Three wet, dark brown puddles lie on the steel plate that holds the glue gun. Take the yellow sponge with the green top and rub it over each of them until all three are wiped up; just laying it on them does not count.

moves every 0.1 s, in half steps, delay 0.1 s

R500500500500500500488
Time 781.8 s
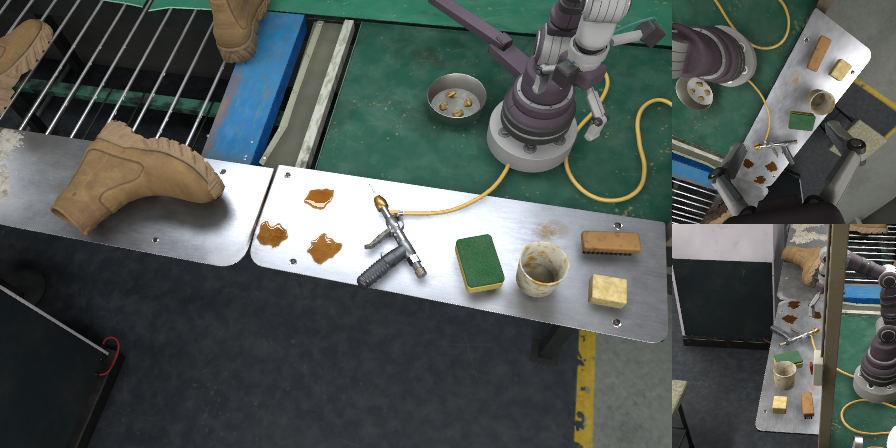C560 R560660382500600500552500415092e570629426

R498506499500510500500
R494514495500524500500
R487530489501546498500
R480544483502566493500
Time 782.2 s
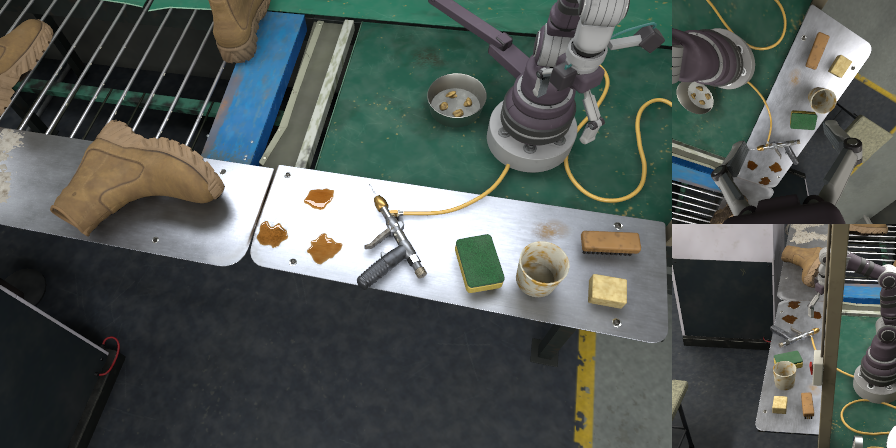C560 R560661381500600500545500411085e570629426

R475554478502576491500
R475556478501576489500
R476554480501572489500
R479552483501568487500
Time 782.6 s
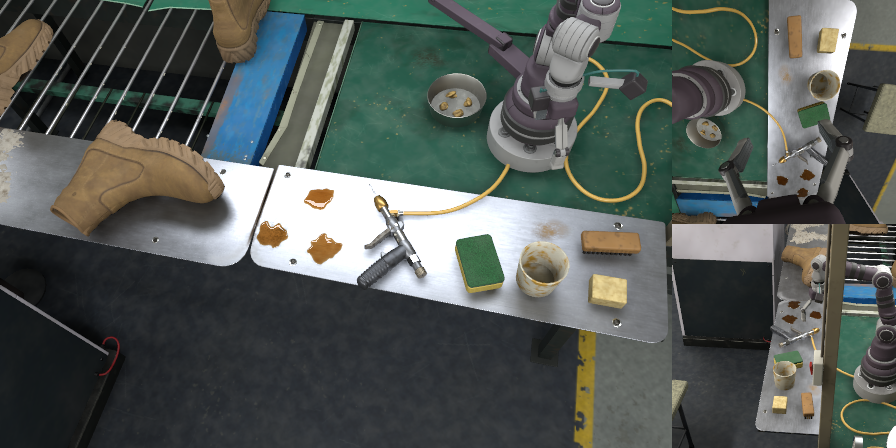C560 R556671378506600500503500400080e568629422

R479552485498564486500e429520479
R477550486496560485500e415524495
R474552482493562483500e406530512
R470562475488572479500e395542526
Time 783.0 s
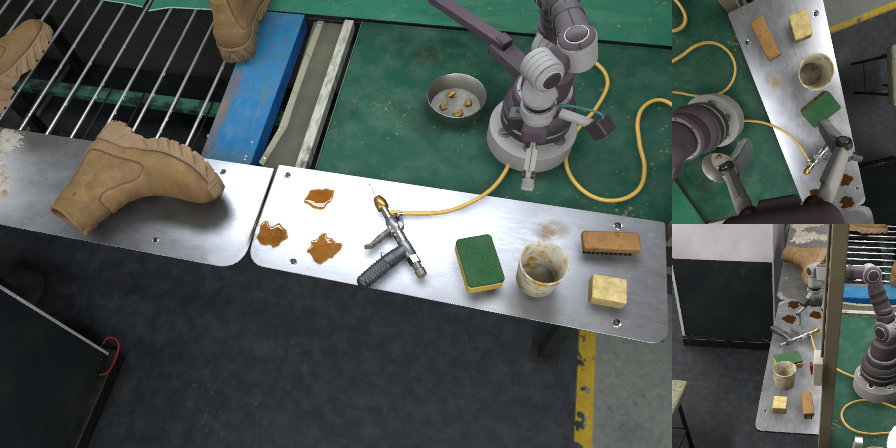C560 R552680375514599496465501406080e558633417

R468574470483582476500e388560538
R465584466471586471500
R465588466461586467500
R465592464451584468500
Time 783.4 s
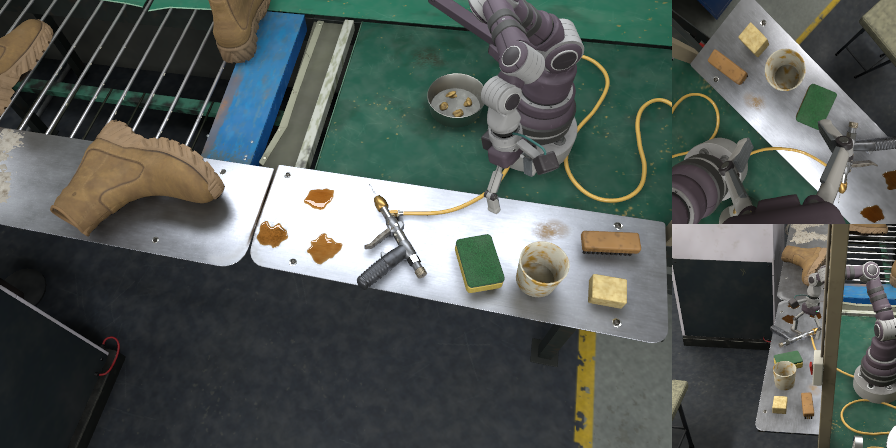C560 R546694370522595476426500433080e539642422

R466594462446578470500
R469594463445564476500
R473588470451550481500
R479574479461534488500
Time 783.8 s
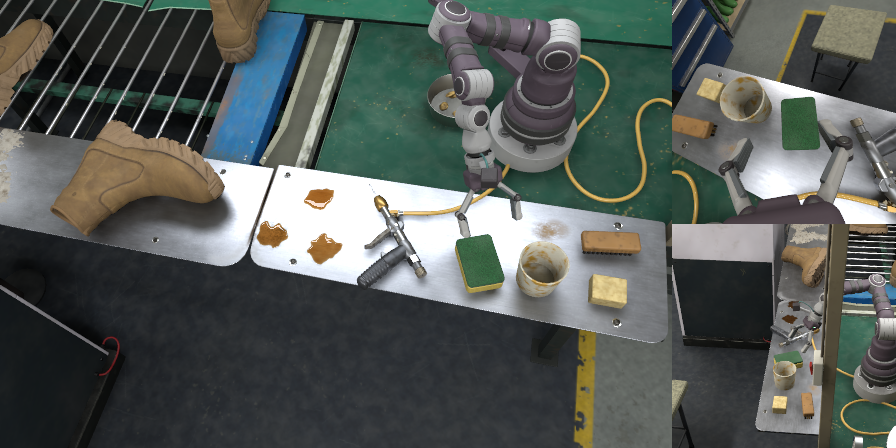C560 R539710364518578440404500471080e525663435

R486556487476522495500
R494534493487510498500
hold
hold
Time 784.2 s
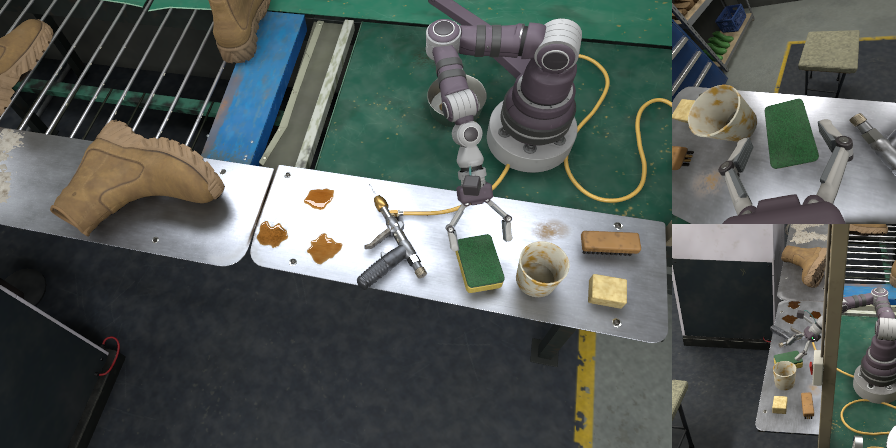C560 R537719362512567427401500484080e524677440

hold
R498512501496500501500
R496524499492500500500
R496538499487500498500e509554518
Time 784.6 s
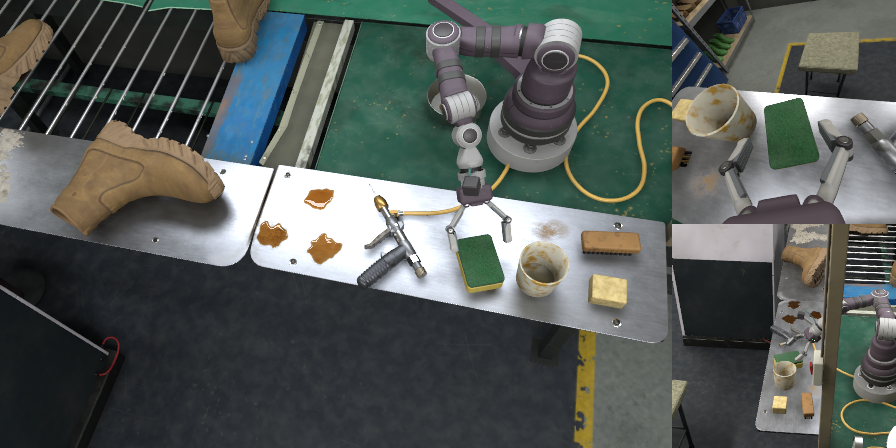C560 R536721362512565425401500484080e525680441

R499546498487500498500
R500544500489500497500
R501536502491500498500
R501522502
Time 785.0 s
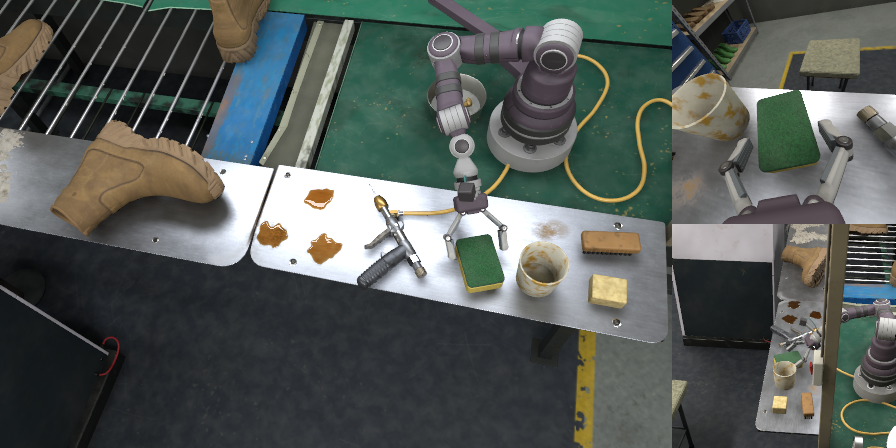C560 R536728361513559421401500484080e527689444

hold
hold
hold
R500500500500500500460
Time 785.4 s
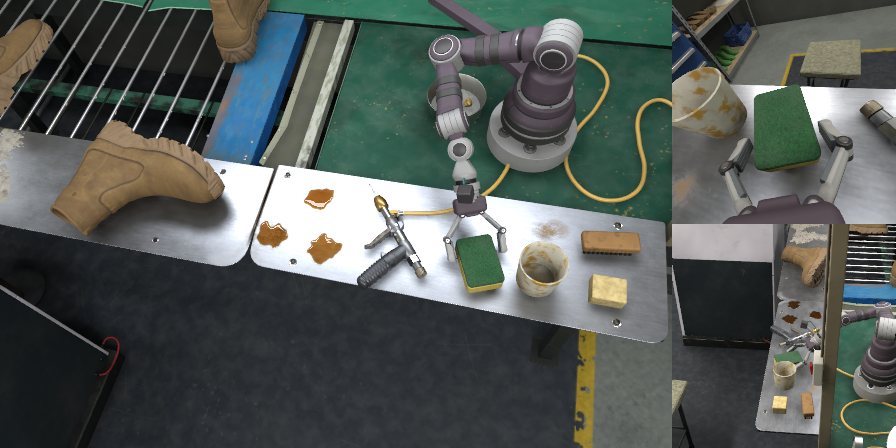C560 R536729362513559420401500484080e527690444

R500500500500500500460
R500500500500500500460
R500500500500500500460
R500500500500500500461
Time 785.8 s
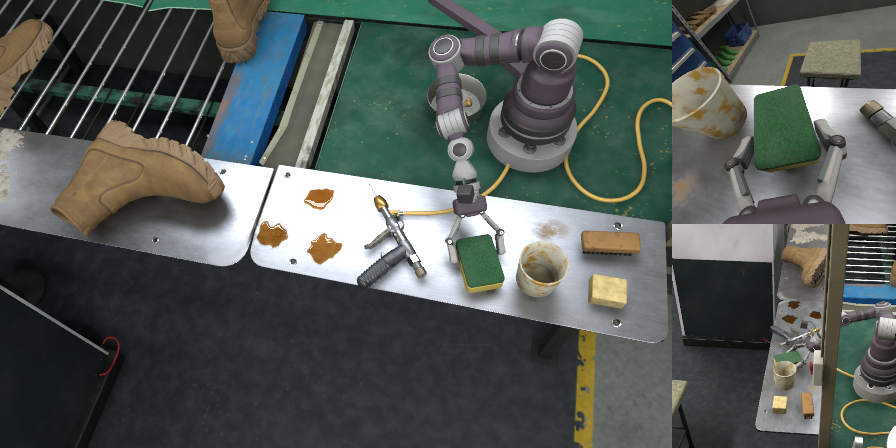C560 R536729362513559420401500484064e527690444

hold
hold
hold
hold
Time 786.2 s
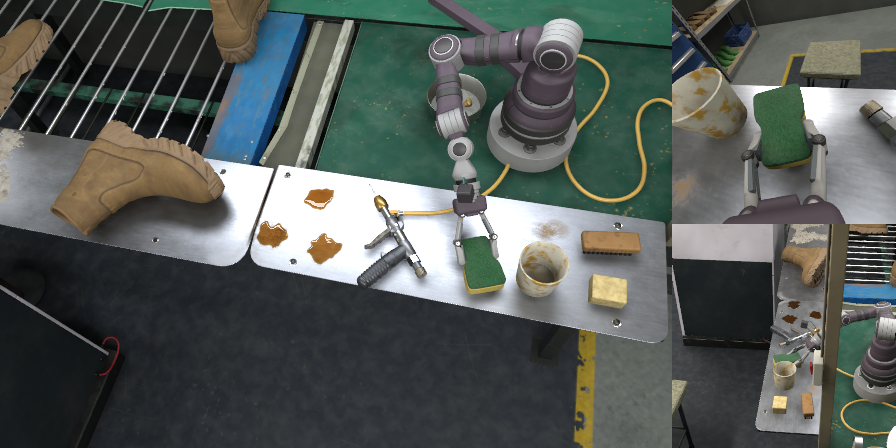C560 R536729362513559420401500484043e527690445

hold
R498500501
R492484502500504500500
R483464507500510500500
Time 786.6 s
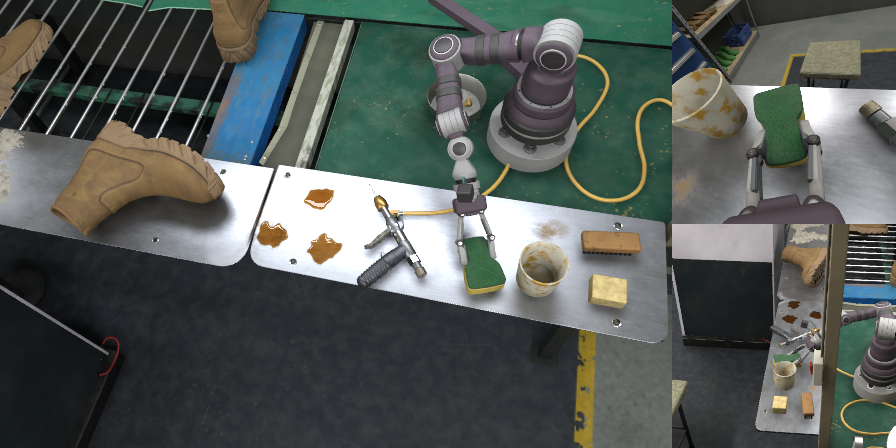C560 R536729362513559420401500484037e527690445

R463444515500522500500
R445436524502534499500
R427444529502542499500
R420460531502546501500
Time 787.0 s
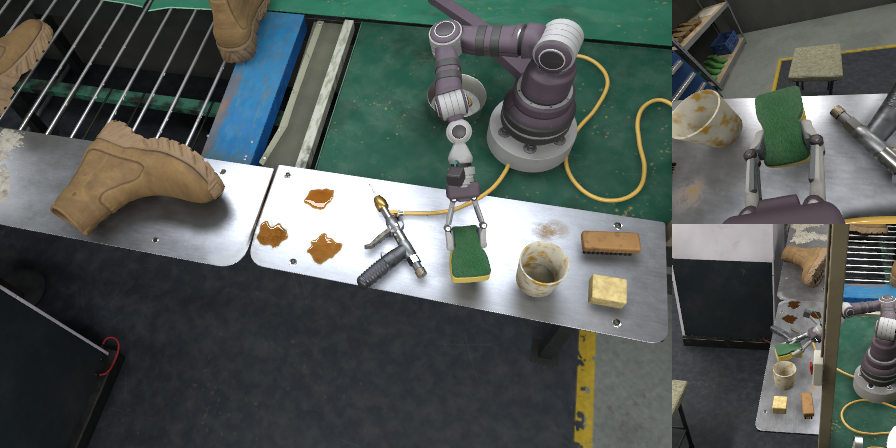C560 R529720365502559419400500498045e527684448

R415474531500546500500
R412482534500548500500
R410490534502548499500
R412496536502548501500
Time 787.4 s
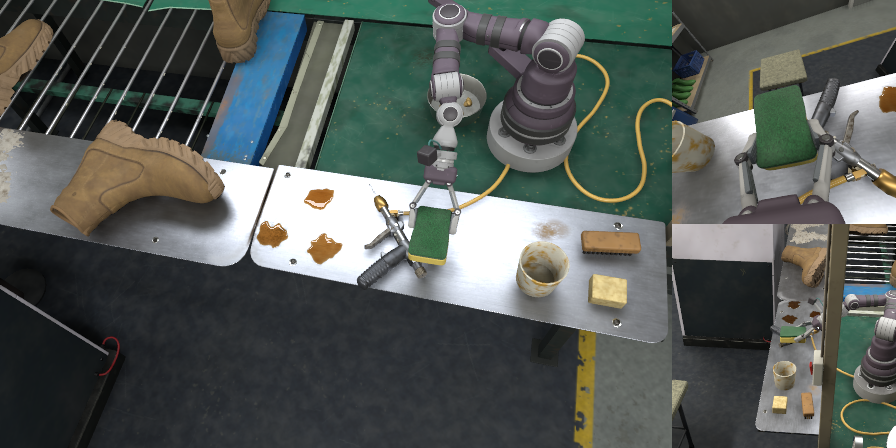C560 R513715371477560423404501529060e528678453

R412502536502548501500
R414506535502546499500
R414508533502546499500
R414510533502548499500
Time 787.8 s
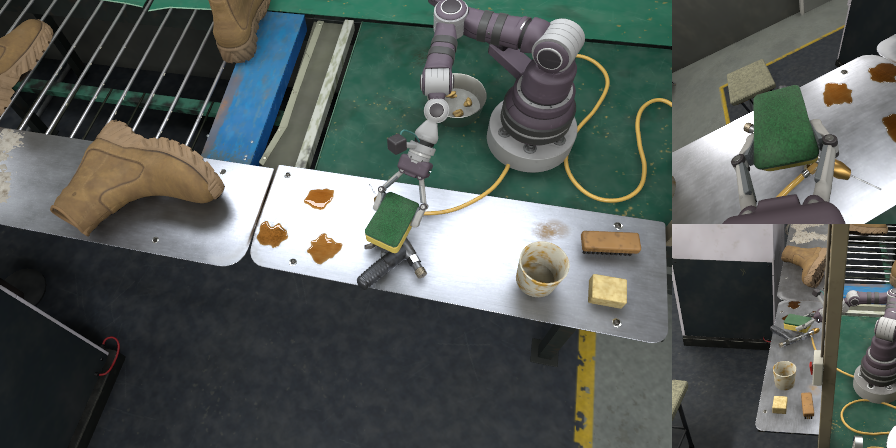C560 R499715377459561432414500552061e529677453

R414516535502548499500e494512485
R417524536502546499500
R434536529502536499500
R456544521500528500500
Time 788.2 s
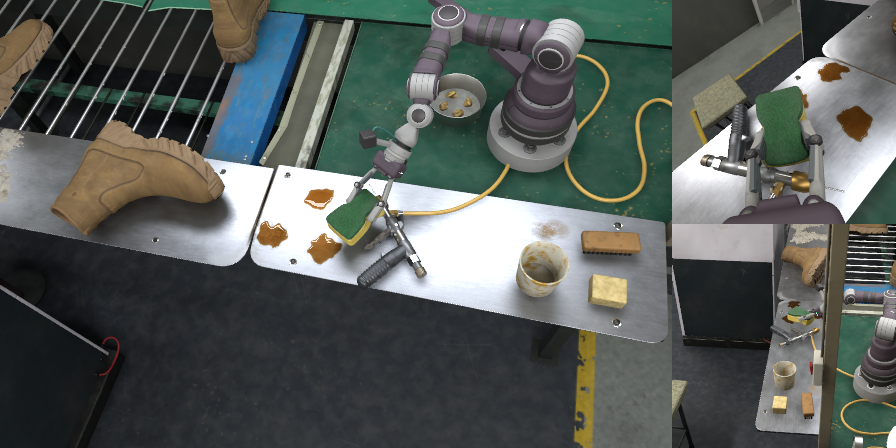C560 R483719384441562448434500575037e527679450

R478536510
hold
R498506501502502501500
hold
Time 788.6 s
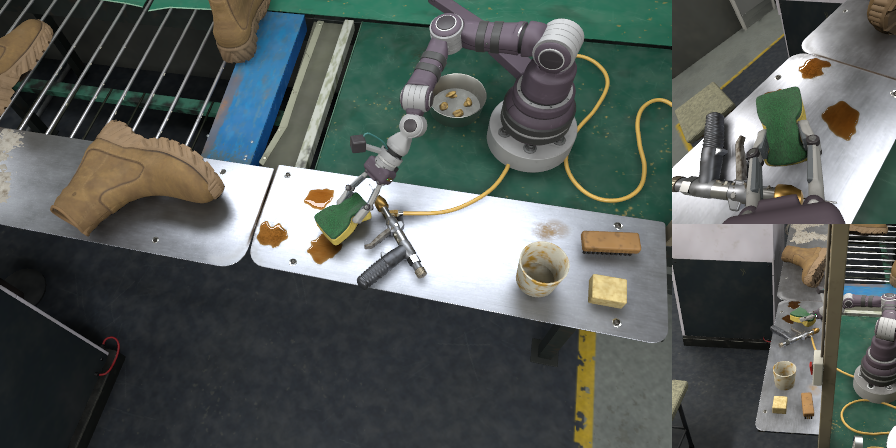C560 R480723385438562452439500579036e527682449

R502500499
R502500499500500500500
hold
R499504502
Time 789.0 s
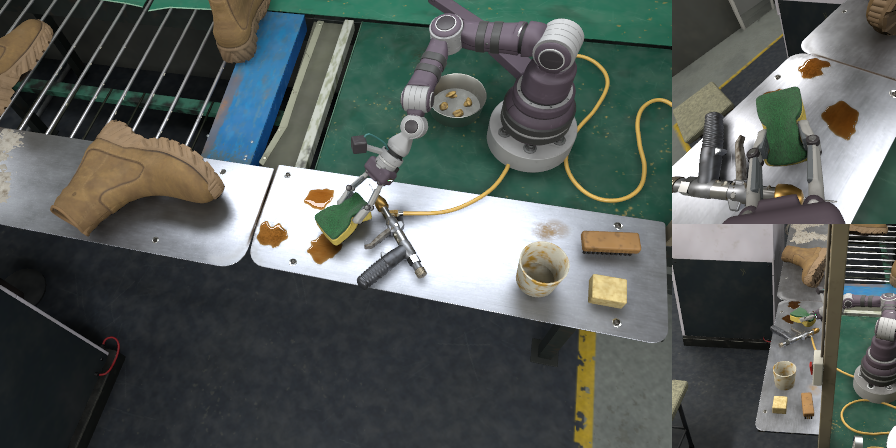C560 R481723385437562452439500579036e527682449

R492518509500508500500
R487532518500516500500
R480536531500516500500
R475530543500510500500
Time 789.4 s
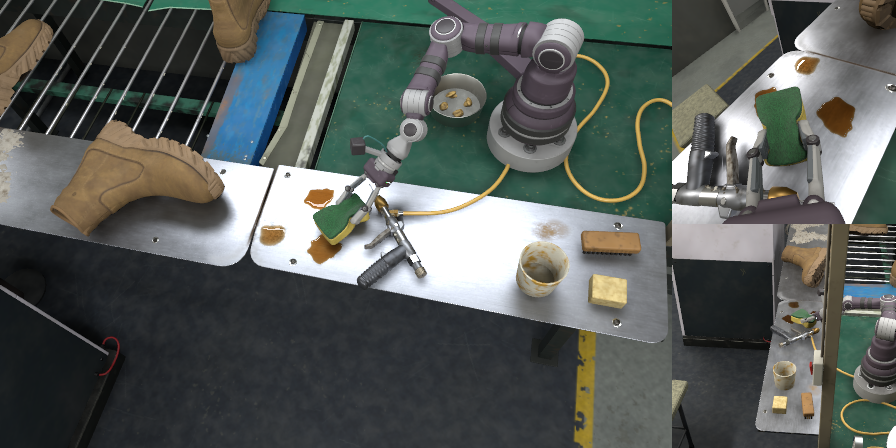C560 R479727388434561456445500583036e527684449

R467518551e508492521
R458510558e506478519
R450508558e501468510
R446508559e499470502
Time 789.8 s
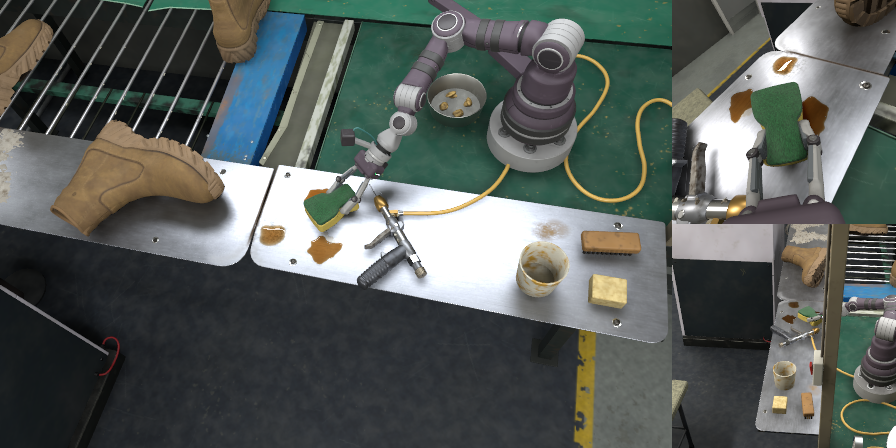C560 R472729396434561457446501584037e528681452

R452506564e499470502
R464504564e502472508
R492502546e505472511
R518502518e504472507
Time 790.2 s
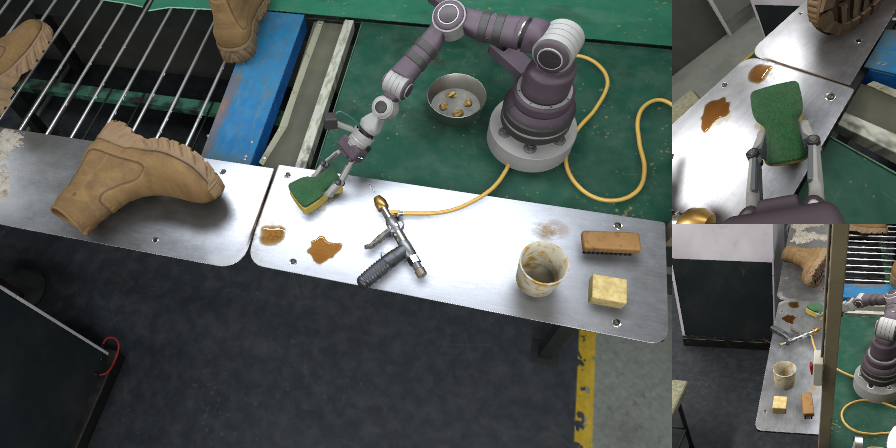C560 R466729406434561457446500584037e529676453

R538502481e498470492
R547502453e491470476
R533500443e486480465
R511502451
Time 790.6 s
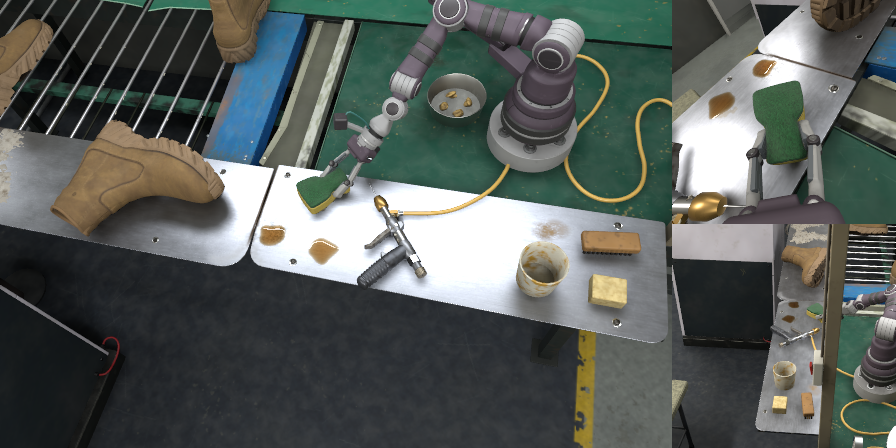C560 R472729401433561458446499584037e528671451

R483502484
R464504519
R460504549
R470504561
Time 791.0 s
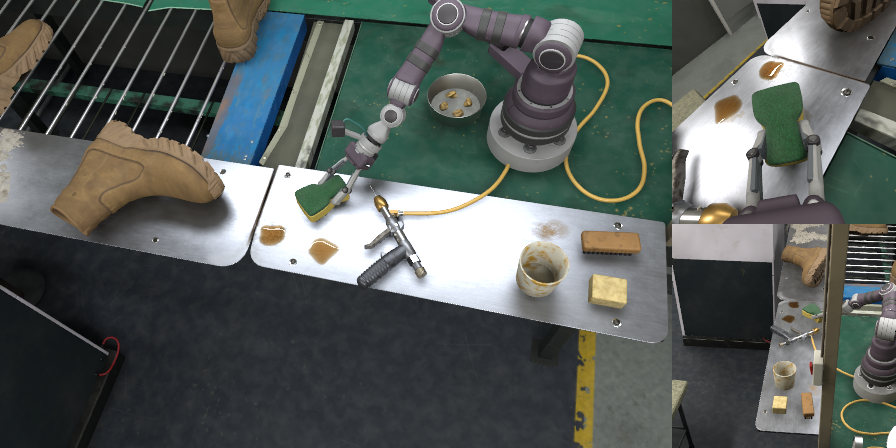C560 R468729402434561457446500584037e527672449

R494504545e507488517
R518504518e504478505
R536502481e498472486
R543502454
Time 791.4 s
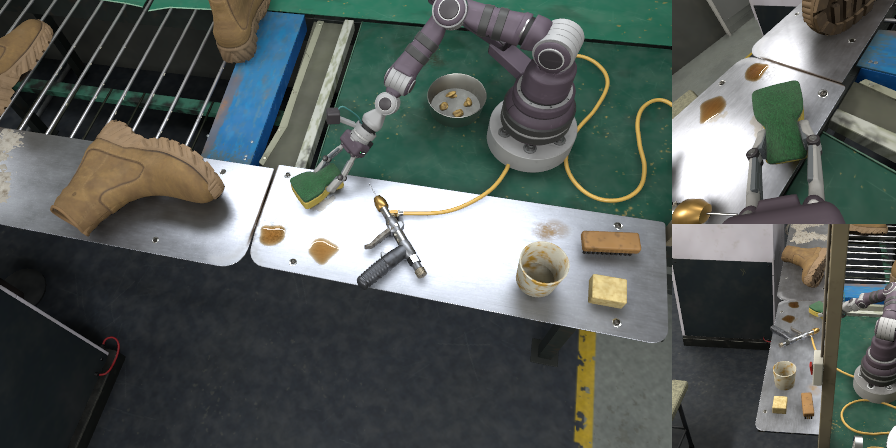C560 R469729406433561458446500584037e528669451

R532502443
R507504444
R471504444498502501500
R441506440497506503500
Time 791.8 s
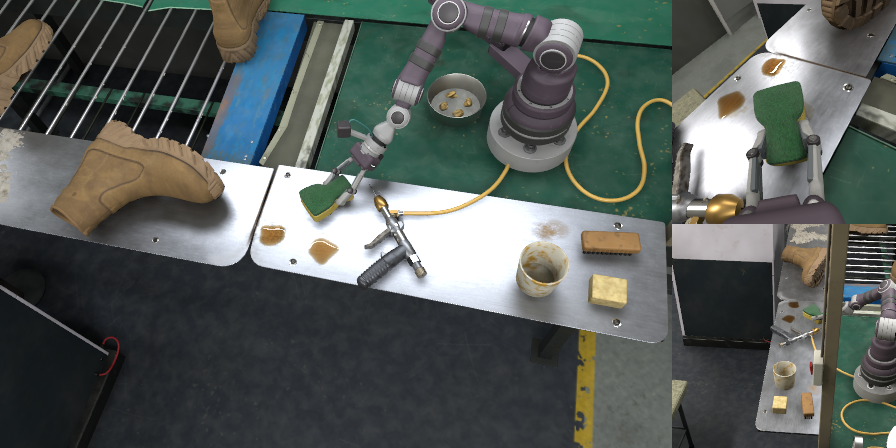C560 R472729398433561458446499584037e526668447

R425506436494508508500
R423508435493508512500
R432506443491508513500
R442504450491506513500
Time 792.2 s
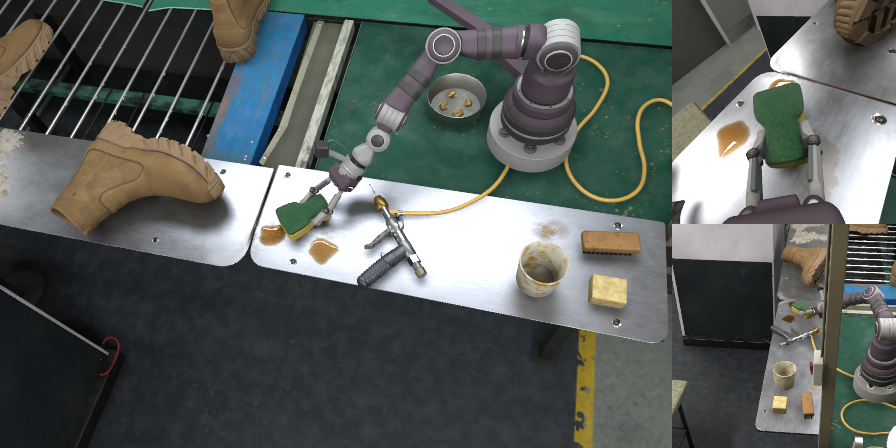C560 R458730386428556459450500587037e523678431

R450502456493506510500
R470502461496504509500
R489502468
R496502493
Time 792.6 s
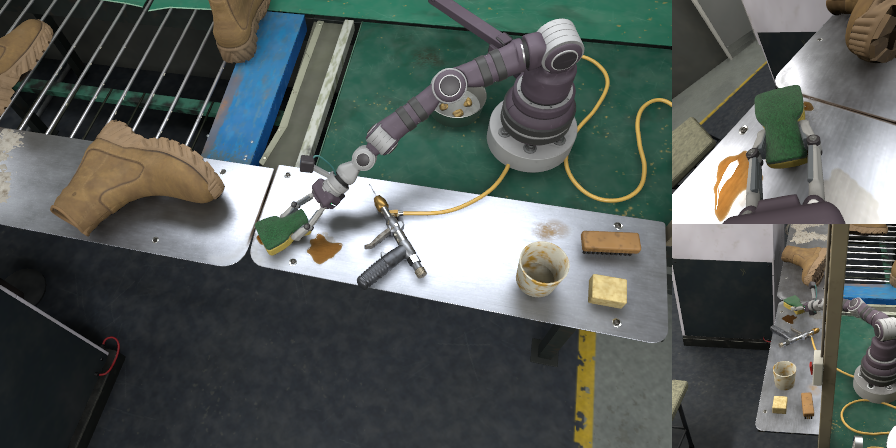C560 R451730380424550459453499588037e526687420

R490502524
R483500549
R480498560
R485500544
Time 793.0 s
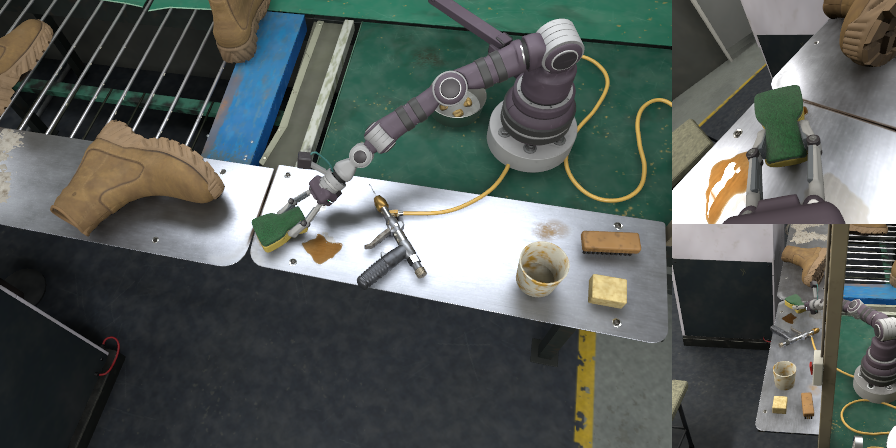C560 R449729386424550459453500588037e525687423

R496502516
R508504477
R519504449
R521504442
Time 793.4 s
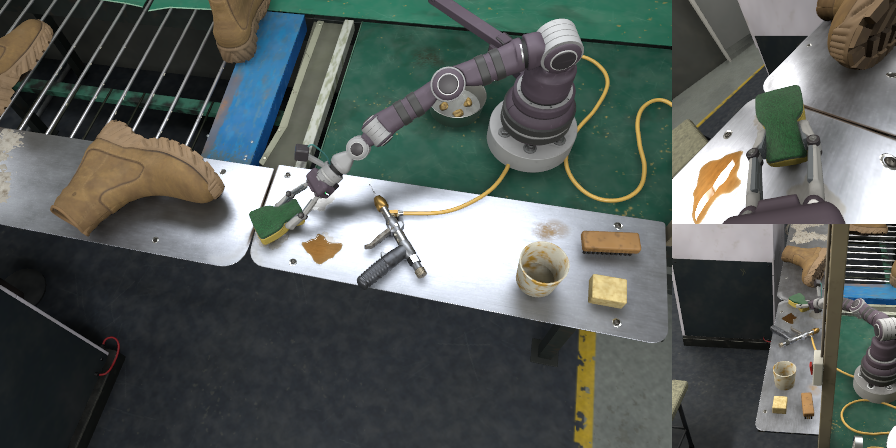C560 R449729386423550459453499588037e525687424

R520504453
R507506488
R496506522
R485506548
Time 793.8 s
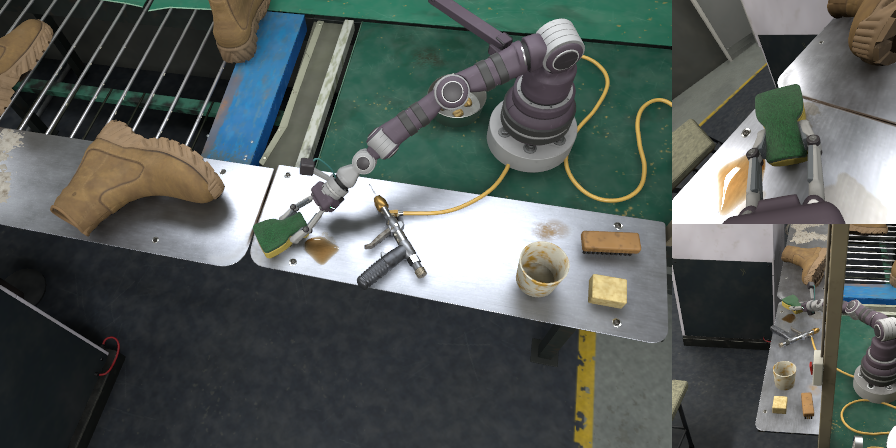C560 R451730380423550459453499588037e526687419

R480504562
R483504551
hold
hold
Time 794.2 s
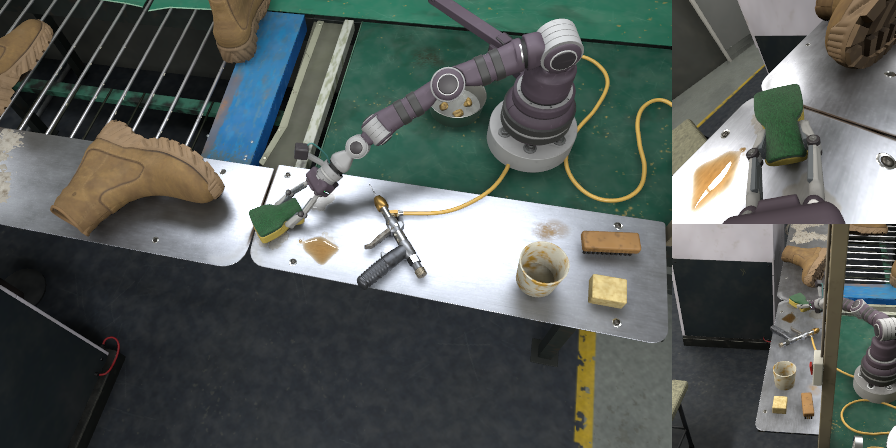C560 R448730389424550459453500588037e525687424

hold
hold
R503502495
R507502488501498498500
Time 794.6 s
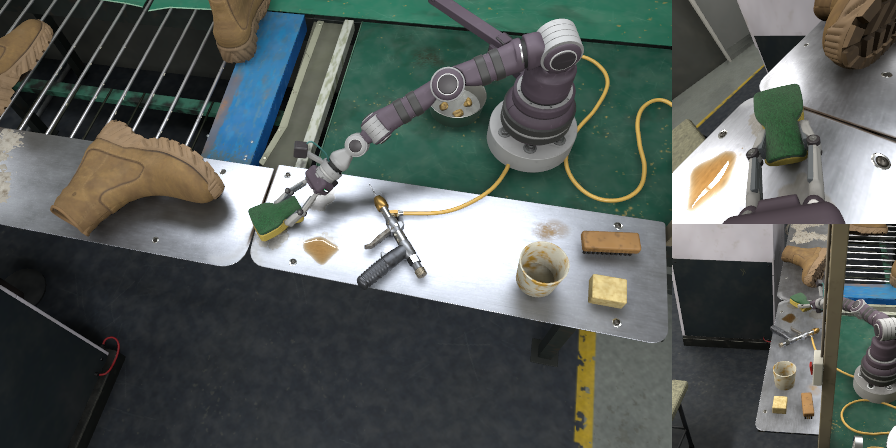C560 R448730389423550459453500588037e525687424

R521502479504488493500
R537502475507474488500
R551502475510466485500
R555500476512462482500
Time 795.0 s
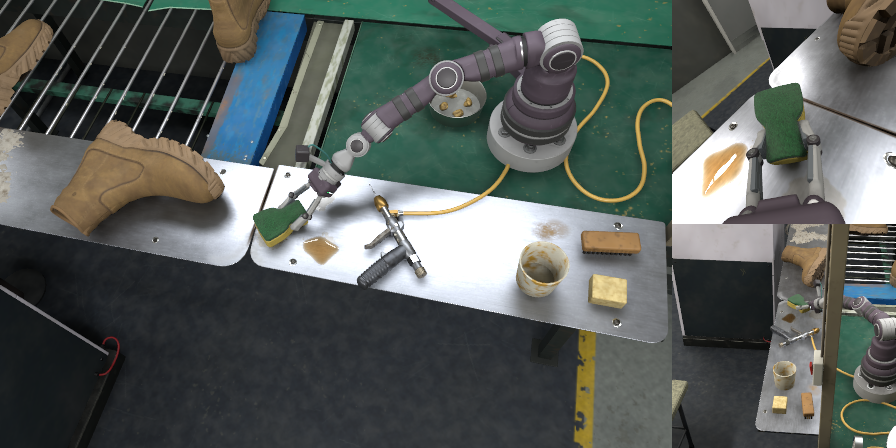C560 R452730386429554454445499584037e525685425

R560502477511460487500
R560502477507460490500
R560502477503460495500
R559502475501462496500
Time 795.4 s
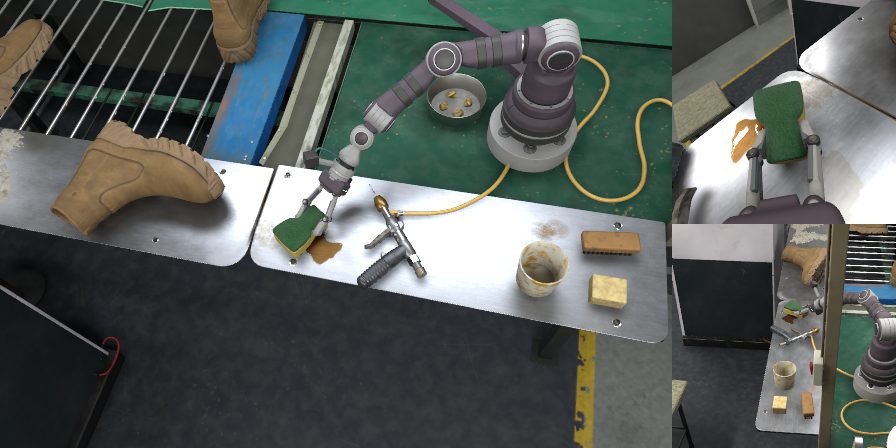C560 R461729382445561443428499569037e523679430

R560502468499472498500
R558502463
R542502459
R520502461
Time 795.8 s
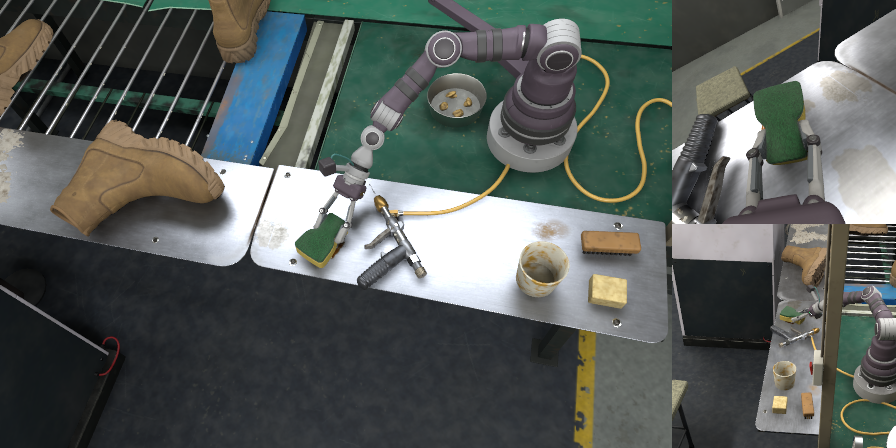C560 R471729376454561436419500558037e523676433

R489502476
R466500497
R456500521
R462502536
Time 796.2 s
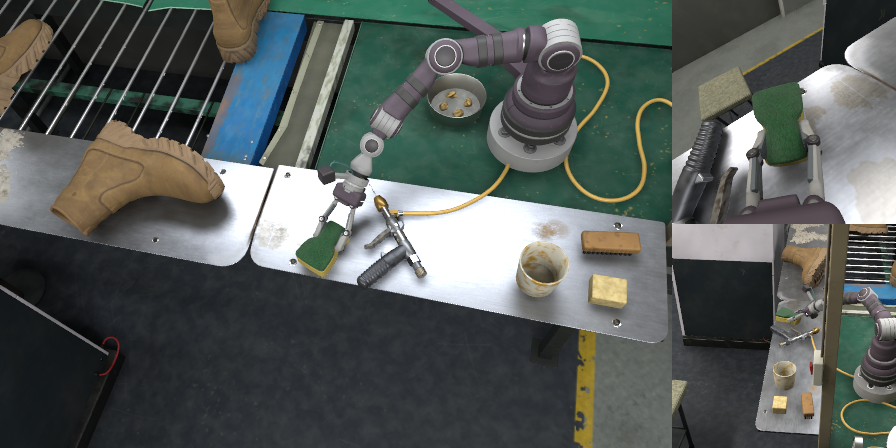C560 R469729373455561435418500558037e523677430

R485504535
R511504524
R535504500
R546504480
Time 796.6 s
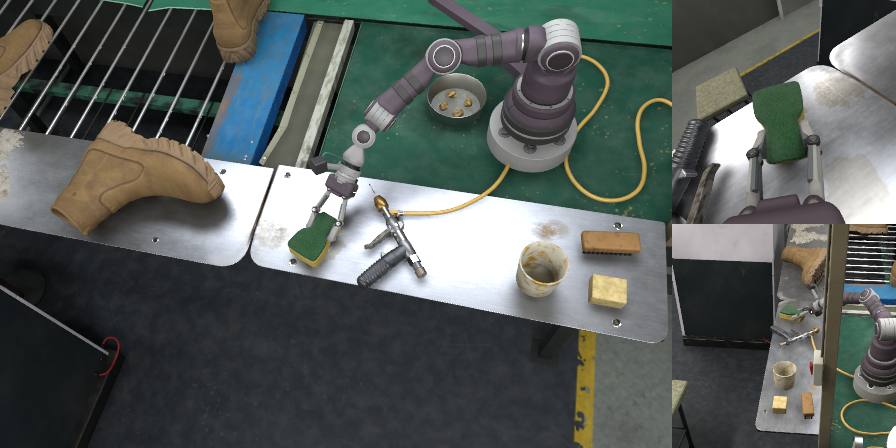C560 R468729378454561435419500558037e523677433

R539504468
R521504465
R491502477
R468502497
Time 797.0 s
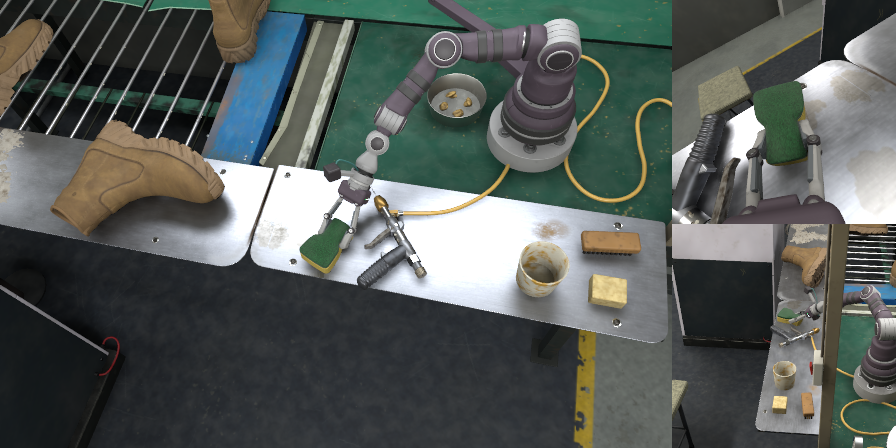C560 R471729373454561435418500558037e523676431

R458502520
R460502534
R475502530
hold
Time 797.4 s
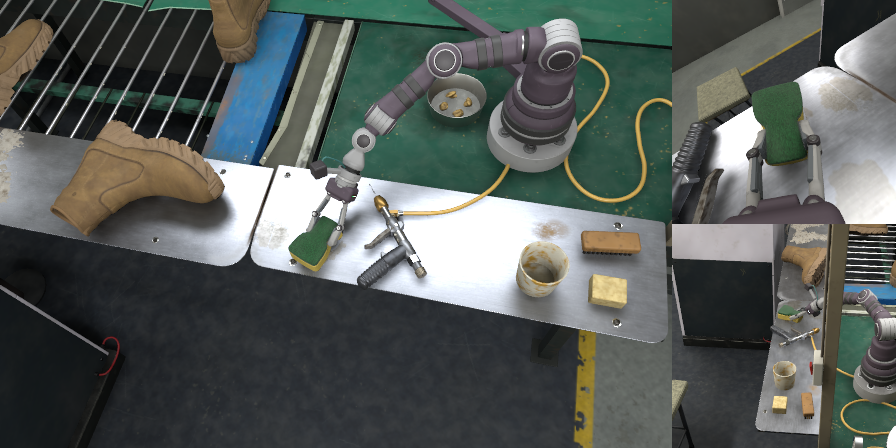C560 R466729377455561435418500558037e523679430

R496504507502500499500
R499504502
hold
hold
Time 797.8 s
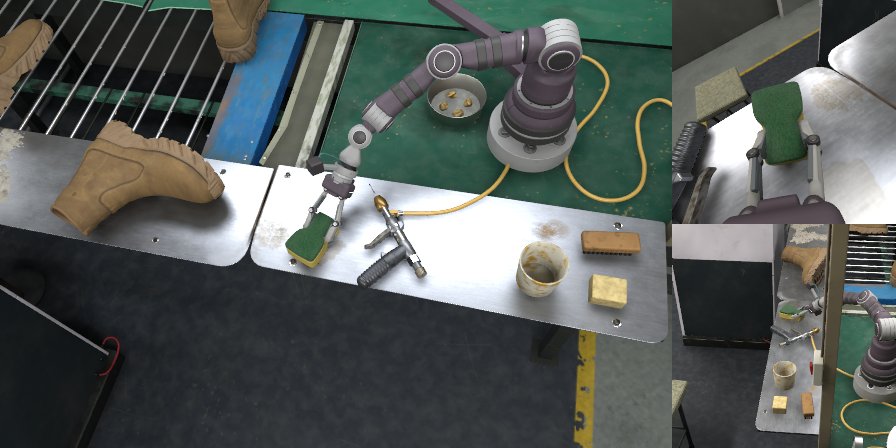C560 R465729378455561435418500558037e524679430

R508486498
R518466497500496500500
R540442488500488500500
R563430482500478500500
